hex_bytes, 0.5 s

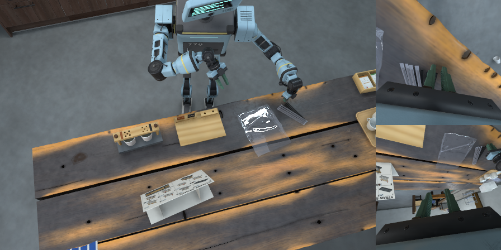R 215 1570 941, 49 71 -50, 72 0 70, 32. L 702 1958 1057, 0 100 0, 78 0 62, 14. Base. Camera 2741, 0 92 40, 100 0 0

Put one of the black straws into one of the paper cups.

800800800800800800B4D80380385F800800800DF3800800800
